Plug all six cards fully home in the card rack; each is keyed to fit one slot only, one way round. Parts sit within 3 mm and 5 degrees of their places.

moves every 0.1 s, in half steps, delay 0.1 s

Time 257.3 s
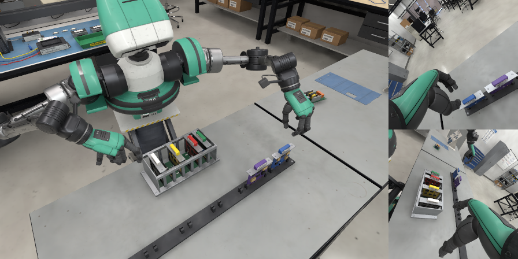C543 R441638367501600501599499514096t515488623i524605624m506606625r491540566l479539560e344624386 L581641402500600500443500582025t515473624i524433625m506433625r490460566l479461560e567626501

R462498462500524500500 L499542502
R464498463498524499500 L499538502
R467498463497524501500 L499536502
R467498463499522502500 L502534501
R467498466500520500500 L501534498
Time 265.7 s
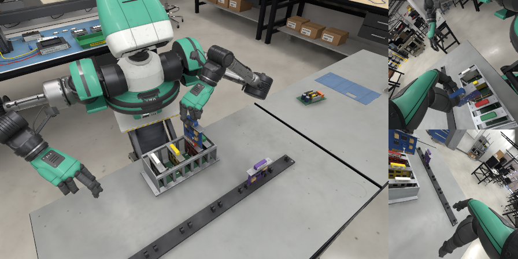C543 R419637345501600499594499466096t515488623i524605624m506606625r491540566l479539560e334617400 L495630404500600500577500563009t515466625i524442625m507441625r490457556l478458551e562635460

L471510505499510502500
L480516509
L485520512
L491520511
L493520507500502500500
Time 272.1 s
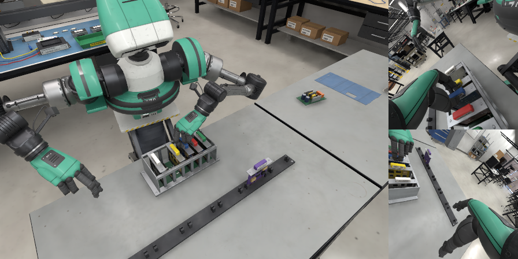C543 R419637345501600499594499466096t515488623i524605624m506606625r491540566l479539560e334617400 L487660407489599492581514557009t515465624i524441626m507441626r490457556l478458551e563649481

hold
Lt502485495i498508497m499508496l500500501
Lt503474489i497514494m499514493r500500501
Lt504467483i497518492m499517490
hold
Lt504467484i496519492m497519490r500500499
L499504502l501500499
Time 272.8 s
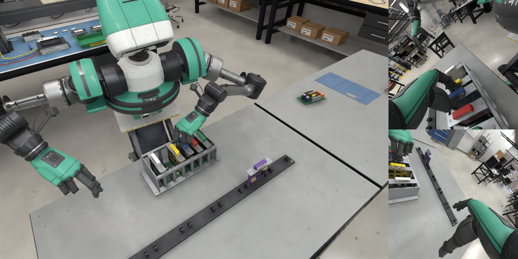C543 R419637345501600499594499466096t515488623i524605624m506606625r491540566l479539560e334617400 L487661407489599491581514557008t516465624i525442625m510442625r490457557l478458552e563649482

L499508502t504467484
L501508498
L501510498m502517491
L501510498
L500512500
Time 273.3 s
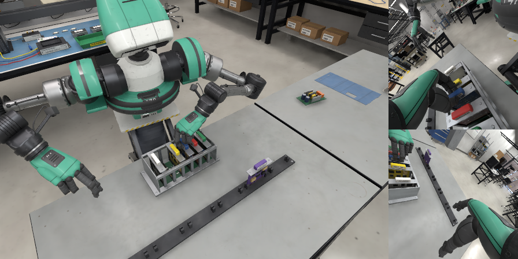C543 R419637345501600499594499466096t515488623i524605624m506606625r491540566l479539560e334617400 L487661407488599491581515556008t514464624i522442625m505442625r490457556l478458551e563649483

L500512500m497518490
L499514502
L500514500
L501516498
L501516498
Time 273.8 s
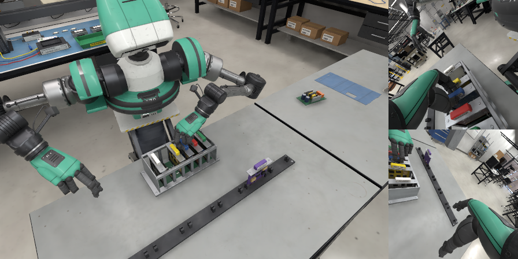C543 R419637345501600499594499466096t515488623i524605624m506606625r491540566l479539560e334617400 L487662407488599491581515556008t514464623i522442625m503442625r490457556l478458551e563649483

L500516500
L500516500
L500516500
L501518498
L501518498
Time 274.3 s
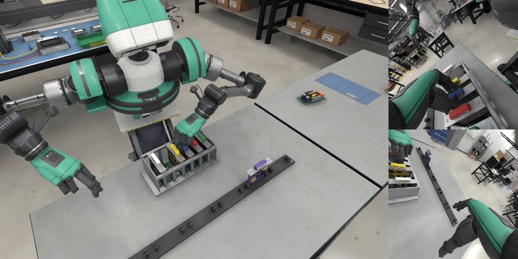C543 R419637345501600499594499466096t515488623i524605624m506606625r491540566l479539560e334617400 L487663407488599491581515556007t513464623i522442625m503442625r490457556l478458551e563649484

L501518498
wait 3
L500514500
L500510500
L501506498
L501502498
L501498498
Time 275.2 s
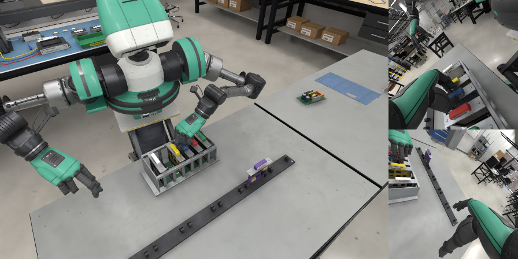C543 R419637345501600499594499466096t515488623i524605624m506606625r491540566l479539560e334617400 L487663407488599491581515556008t514464623i522442625m503442625r490457556l478458551e563649484

L501496498
hold
L500496500t506466483m502517491
hold
hold
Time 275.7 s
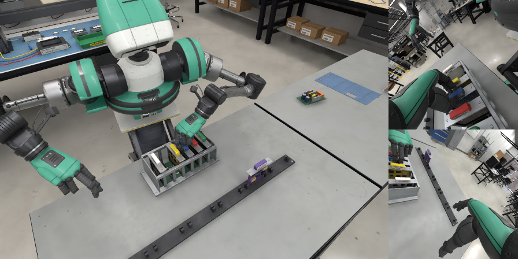C543 R419637345501600499594499466096t515488623i524605624m506606625r491540566l479539560e334617400 L487663407488599492581514556008t514464624i522442625m504442625r490457556l478458551e563650483

Lt502482494i500510497m499509496
Lt499500500i499500500m499501500
Lt499501500i499499500m499499500
Lt500501499i499499499m499499499
Lt500501499i500498499m499498499
Li500498500
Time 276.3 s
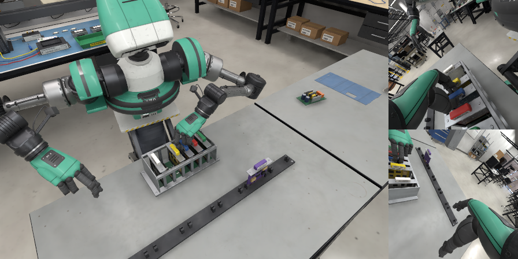C543 R419637345501600499594499466096t515488623i524605624m506606625r491540566l479539560e334617400 L487662407488599491581515557013t514467624i522440625m504440626r490457556l478458551e563649483

Lt500501500
L500500500
R500500500 Lr500501502l500501501
Lt501500501i501500500m501500500r500503503
Li502500500m502499500r500502506l501502505
Lt501504501i502496500m502496500r500501504l500501504
L500496500t501505500m501495500r500500503l500501506
